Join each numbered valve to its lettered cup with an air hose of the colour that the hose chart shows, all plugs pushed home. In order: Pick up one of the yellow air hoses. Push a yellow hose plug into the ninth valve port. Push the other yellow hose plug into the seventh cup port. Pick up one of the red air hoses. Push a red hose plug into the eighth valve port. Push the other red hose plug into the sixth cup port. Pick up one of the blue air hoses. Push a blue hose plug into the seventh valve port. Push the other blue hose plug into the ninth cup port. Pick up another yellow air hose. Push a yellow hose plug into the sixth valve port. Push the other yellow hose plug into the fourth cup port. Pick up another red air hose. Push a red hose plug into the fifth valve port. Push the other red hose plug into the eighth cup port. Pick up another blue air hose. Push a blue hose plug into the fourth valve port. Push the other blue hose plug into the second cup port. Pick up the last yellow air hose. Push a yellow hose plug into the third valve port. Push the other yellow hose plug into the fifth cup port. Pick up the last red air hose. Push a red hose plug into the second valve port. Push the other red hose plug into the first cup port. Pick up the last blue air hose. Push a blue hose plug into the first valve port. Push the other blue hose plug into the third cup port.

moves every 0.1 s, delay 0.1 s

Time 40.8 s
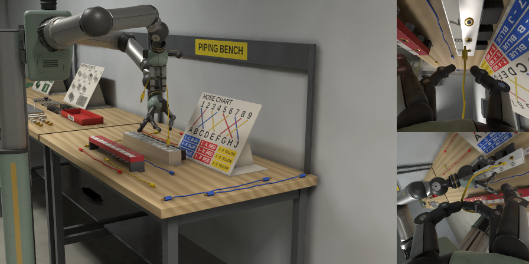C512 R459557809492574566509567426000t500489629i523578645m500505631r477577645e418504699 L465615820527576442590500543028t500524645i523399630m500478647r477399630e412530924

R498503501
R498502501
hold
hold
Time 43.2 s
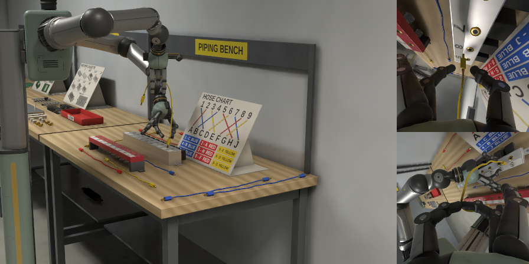C512 R459559809492574566509567426000t500489629i523578645m500505631r477577645e418504699 L468623818519579441580522556028t500524645i523399630m500478647r477399630e415537917

L502505493t500496500m500505500
L502503494t500492500
Lt500496500m500505500
L499500500t500496500m500505500
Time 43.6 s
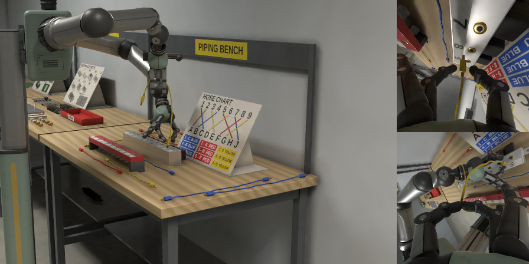C512 R459559809492574566509567426000t500489629i523578645m500505631r477577645e418504699 L470625815519579441580522556022t500520645i523399631m500482647r477399631e415539914

Lt500496500m500505500
Lm500505500
Lt500496500m500505500
Lt500501500m500501500
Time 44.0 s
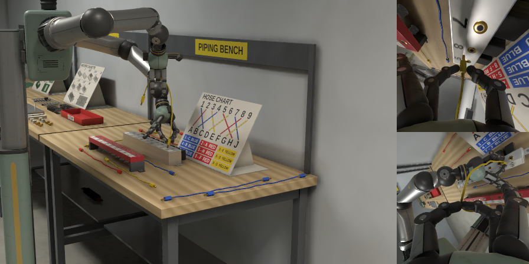C512 R459559809492574566509567426000t500489629i523578645m500505631r477577645e418504699 L470626815519579441580522556012t500516645i523399631m500487647r477399631e415539914

Lt500491496i500500499m500515493r500500499
L499499501t500482491i500503502m500529484r500503502
Lt500474486i500505504m500537476r500505504
Lt500475487i500505504m500535477r500505504
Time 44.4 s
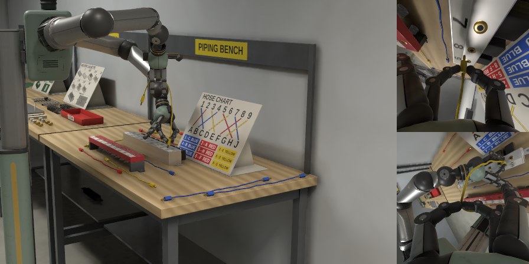C512 R459559809492574566509567426000t500489629i523578645m500505631r477577645e418504699 L470626815519579441580522556008t500515644i523402634m500490646r477402634e415539914

R499498500 L499496500i500504503m500535477r500504503
R501497499 L500494500500501499500i500503502r500503502e503493498
R503496498 L502494498501504495500
R504496498 L503496495502506491500
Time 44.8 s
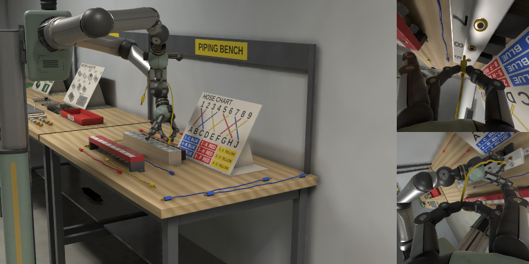C512 R459558808492574566509567426000t500489629i523578645m500505631r477577645e418504699 L470625815519579441580522555006t500514644i523410639m500490646r477410639e416538914

R505496498 L504498493503508489500
R505497498 L505498494503509488500
R503497498 L504498496502507490500
R502497499e501494501 L502498497502505493500i500498499r500498499
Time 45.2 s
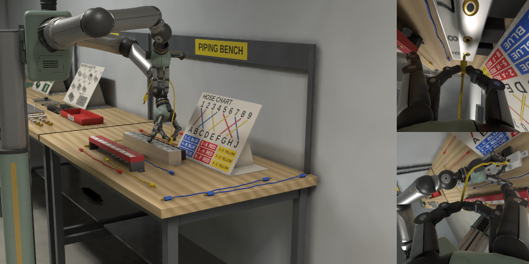C512 R462557807492574566509567426000t500489629i523578645m500505631r477577645e419504700 L473624812525577442589505545006t500514644i523413641m500490646r477413641e417535912

Re501496500 L501498498501502496500
hold
hold
hold
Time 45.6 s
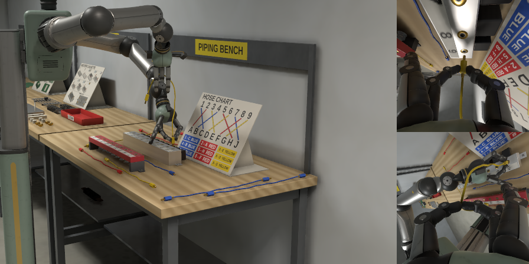C512 R463557807492574566509567426000t500489629i523578645m500505631r477577645e419503700 L474623811527577442591500542006t500514644i523412640m500490646r477412640e418535911

hold
hold
hold
hold
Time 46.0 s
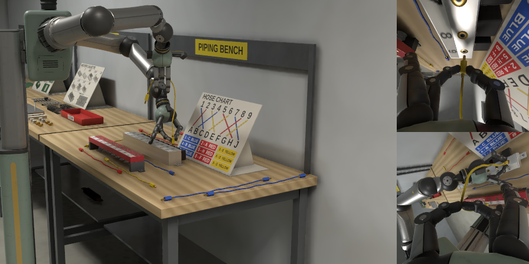C512 R463557807492574566509567426000t500489629i523578645m500505631r477577645e419503700 L474623811527577442591500542006t500514644i523411640m500490646r477411640e418535911

R498501501 L499502501500500501500
R498502501 L499504502499500503500
R499504501 L499506501
R499506501 L499507501
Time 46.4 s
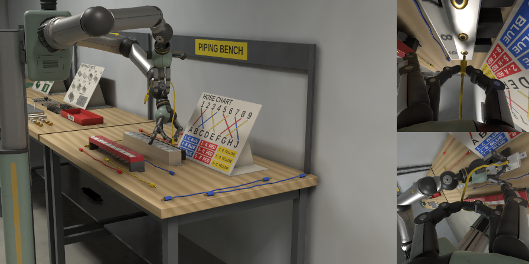C512 R463557807492574566509567426000t500489629i523578645m500505631r477577645e419503700 L474625811525577442591502542006t500514644i523411640m500490646r477411640e418536910

R498506501 L498508501
R498505500 L498507501
R498506500 L497509502
R499507501 L497512502
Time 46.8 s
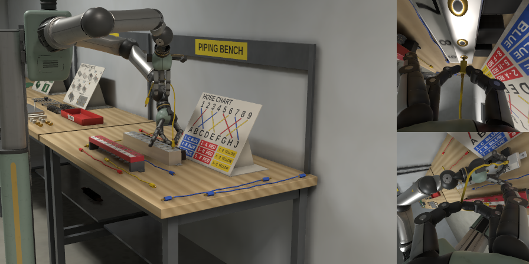C512 R463560807492574566509567426000t500489629i523578645m500505631r477577645e419504700 L474627811525577441591503542006t500513644i523411640m500490646r477411640e417538910

R500505501 L498512502
R500503501 L497514502
L497515503
R499500500 L497511502
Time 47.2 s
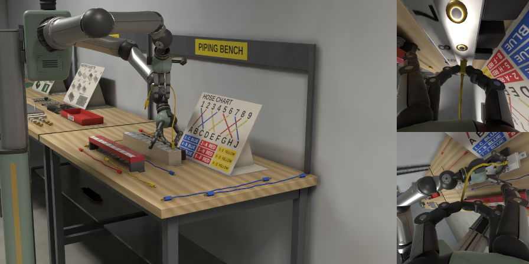C512 R463563807492574566509567426000t500489629i523578645m500505631r477577645e419505700 L474630811526576441591503542006t500513643i523411640m500489646r477411640e417540909

L497508502
L497504502t500482492m500529484
L498502501t500494498m500511496
L498501501t500499500m500501500
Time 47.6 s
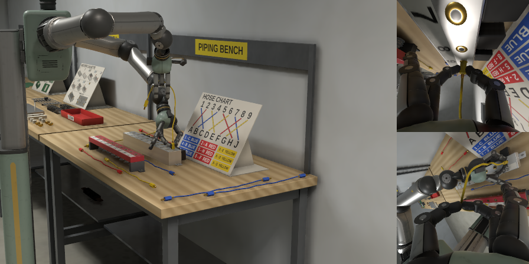C512 R463563806492574566509567426000t500489629i523578645m500505631r477577645e419505700 L474630811525577441591503542006t500513643i523411640m500489646r477411640e417540909

hold
L498501501
hold
hold
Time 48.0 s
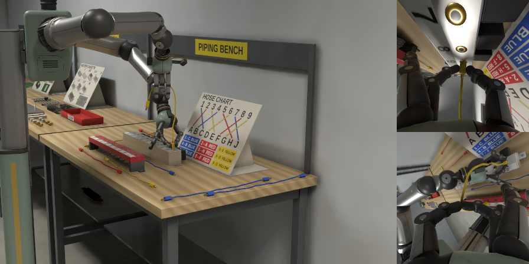C512 R463563807492574566509567426000t500489629i523578645m500505631r477577645e419505700 L474630811525577441591503542010t500514644i523411640m500487647r477411640e417539909

Lm500504499
Lt500497499
Lm500505499
Lt500497498m500506498
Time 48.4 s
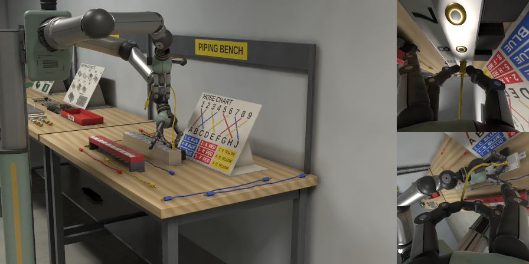C512 R463563806492574566509567426000t500489629i523578645m500505631r477577645e419505700 L474630811525577441591503542010t500514644i523411640m500487647r477411640e417539909

Lt500496498
Lm500506498
Lt500495498m500507498
hold
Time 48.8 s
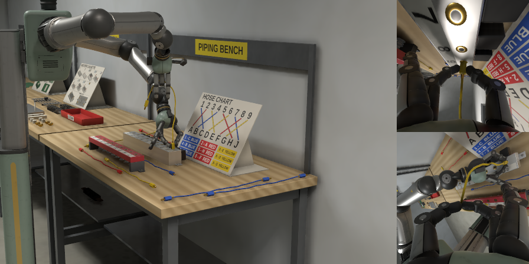C512 R463563806492574566509567426000t500489629i523578645m500505631r477577645e419505700 L474630811525577441591503542009t500514644i523411640m500488647r477411640e417539909

Lm500508497
Lt500494498
Lm500508497
hold
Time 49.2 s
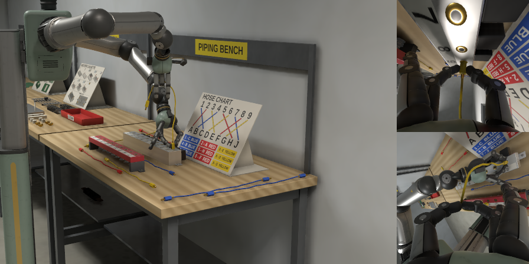C512 R463563806492574566509567426000t500489629i523578645m500505631r477577645e419505700 L474630811525577441591503542009t500514644i523411640m500488647r477411640e417539909

Lt500493498m500509497
Lm500509496
Lt500493497m500510496
hold
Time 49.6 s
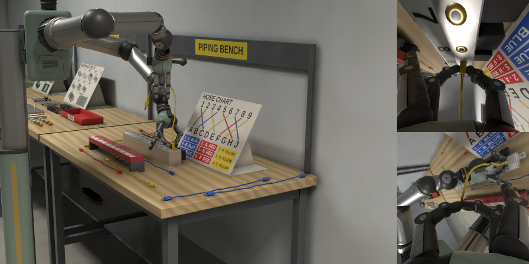C512 R463563806492574566509567426000t500489629i523578645m500505631r477577645e419505700 L474630811525577441591503542009t500514644i523411640m500488646r477411640e417539909

Lt500492497
Lt500494497m500509496
Lt500498497m500505496
Lt500504499i500494496m500498497r500494496
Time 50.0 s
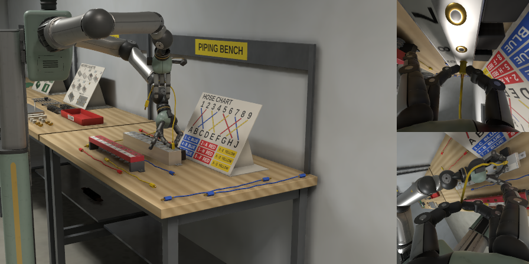C512 R463563806492574566509567426000t500489629i523578645m500505631r477577645e419505700 L474630811525577441591503542008t500514644i523411640m500488646r477411640e417539909

Lt500507500i500491493m500496498r500491493
Lt500508501i500491493m500494499r500491493
Lt500508501i500493494m500493501r500493494
Lt500504501i500494495m500494502r500494495
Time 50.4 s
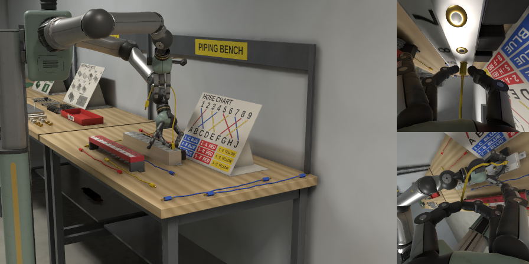C512 R463563806492574566509567426000t500489629i523578645m500505631r477577645e419505700 L473630811525577442591503542018t500520643i523404635m500485644r477404635e417539909

L499499500t500502501m500496502
hold
L498496503t500500501i500499499m500499501r500499499
L496491506
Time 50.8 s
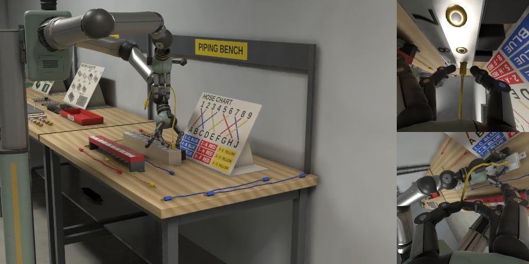C512 R463563806492574566509567426000t500489629i523578645m500505631r477577645e419505700 L474630811525577441591503542028t500524644i523398630m500479646r477398630e417539909

L492485511500499500500
L486480516500497501500
L478476519501494502500
L470475518501491503500e492483526
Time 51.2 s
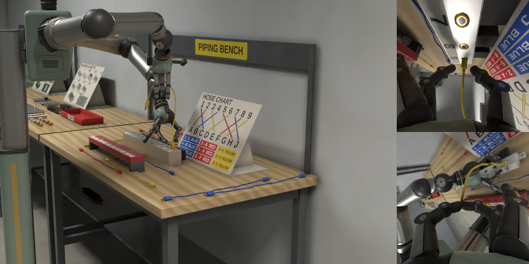C512 R463563806492574566509567426000t500489629i523578645m500505631r477577645e419505700 L470624815526577442589503545028t500524645i523398629m500478647r477398629e415536916

L465474515501487504500
L462473511501484505500
L462469504502483506500
L465465498502483506500
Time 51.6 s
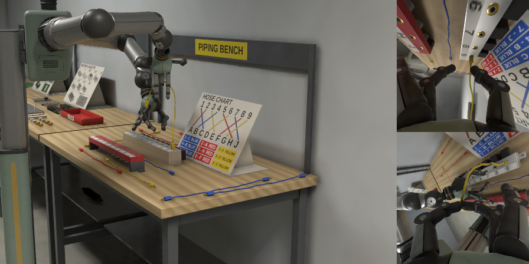C512 R463563807492574566509567426000t500489629i523578645m500505631r477577645e419505700 L456613822532580449579508561028t500524645i523397629m500478647r477397629e412530927

L469461493502484505500
L473459489502484505500e516466474
L481457485502484506500
L488457482502484506500
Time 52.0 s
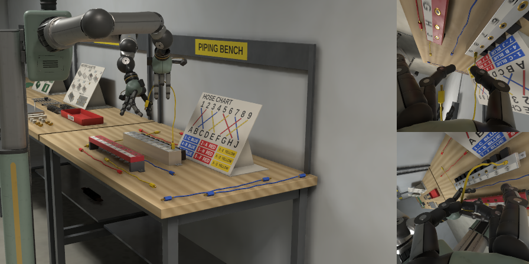C512 R463563806492574566509567426000t500489629i523578645m500505631r477577645e419505700 L442594819537584460558512580028t500524645i523397629m500478647r477397629e417514917

L496460482502486505500
L501465484502488504500
L502474488501491503500e503474475
L501484493500495502500e500479484
